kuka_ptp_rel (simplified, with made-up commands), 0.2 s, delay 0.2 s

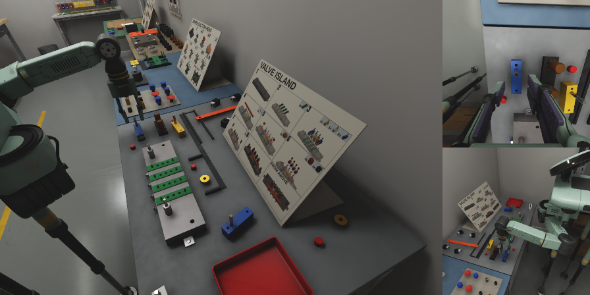R joints -118 102 72 117 71 100 -94, 446 343 90, 0 0 -100, 100 2 0, 42. Torso joints 619. Base. Camera 481 -460 517, 27 72 -64, 91 -40 -6

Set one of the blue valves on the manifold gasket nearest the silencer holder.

PTP_REL {A1 -0.16, A2 -1.22, A3 2.15, A4 1.04, A5 2.04, A6 -1.46, A7 -0.22}
